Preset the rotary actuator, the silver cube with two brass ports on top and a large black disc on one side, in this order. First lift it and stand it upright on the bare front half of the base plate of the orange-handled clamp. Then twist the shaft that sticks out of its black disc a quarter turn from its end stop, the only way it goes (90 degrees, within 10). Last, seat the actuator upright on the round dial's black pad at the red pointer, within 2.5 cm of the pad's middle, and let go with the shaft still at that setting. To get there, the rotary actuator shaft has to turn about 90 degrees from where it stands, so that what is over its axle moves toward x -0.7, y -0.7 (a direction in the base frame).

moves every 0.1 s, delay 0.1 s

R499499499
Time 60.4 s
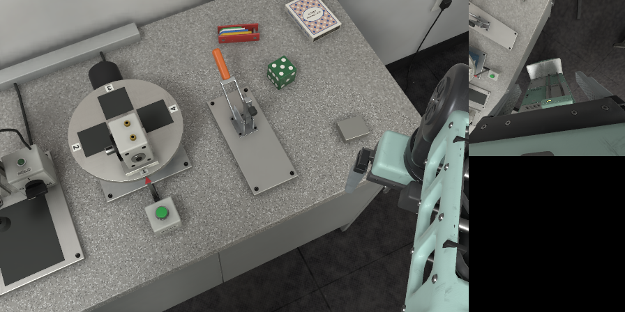C566 R551646299500600501594500465110e521569222

R494501501500501500500
R487503505500503500500
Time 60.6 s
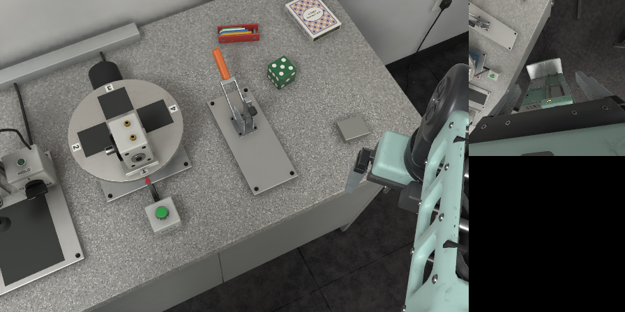C566 R551646299500600501594500465110e521569222

R474507511500505500500
R462511516500507500500
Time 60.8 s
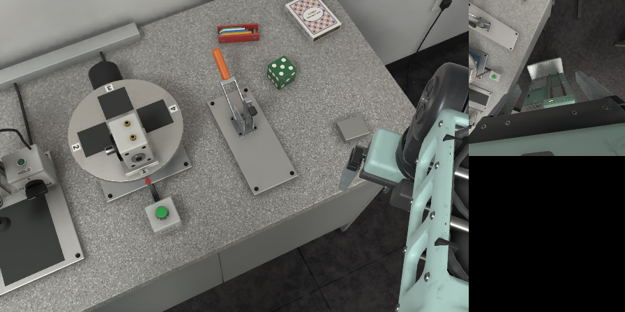C566 R548647301500600501593500463110e521569222

R453513520500509500500
R449514522500511500500
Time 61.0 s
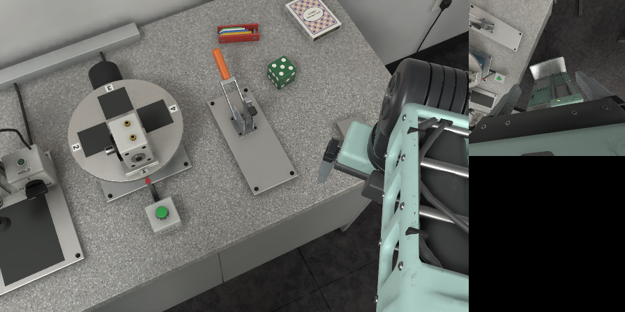C566 R540650304501600500591500458110e521569223

R448514523500511500500
R447514523501511500500
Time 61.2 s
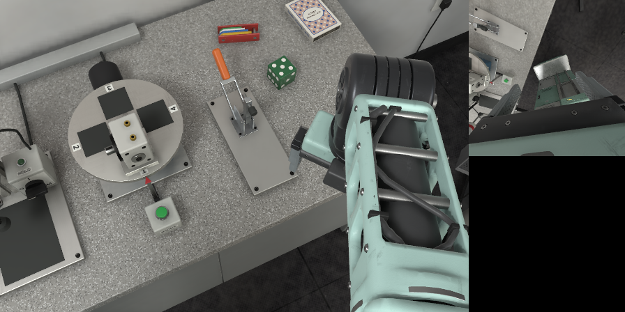C566 R530653309501600500587499451110e522569226

R448514523501511500500
R447514523501511500500
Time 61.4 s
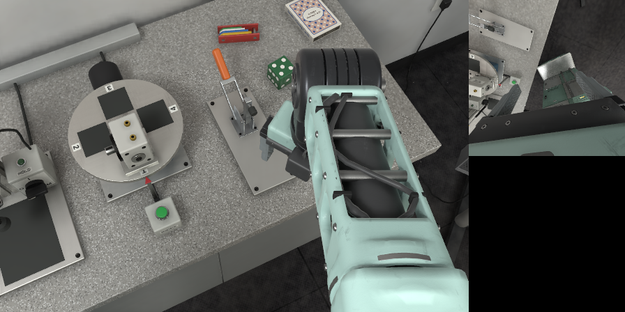C566 R520656313501600500584499445110e524570230

R447513524500511501500
R447513523500511501500
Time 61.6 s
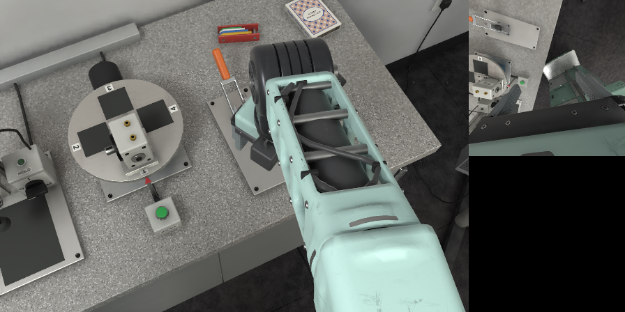C566 R510658318501600500579499439110e525570236

R447514523500511501500
R448515522501511500500
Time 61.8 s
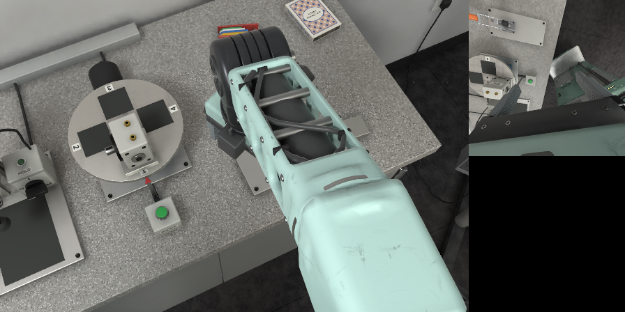C566 R500661323501600500574499433110e527572244

R448515522501510500500
R447515522501511500500
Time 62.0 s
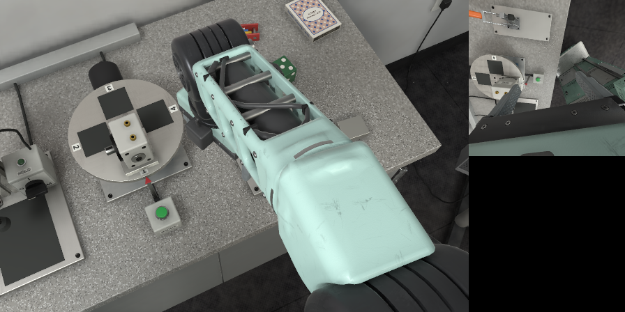C566 R490664328501600500569499428110e526574252

R447515523500511500500
R447514523500511500500
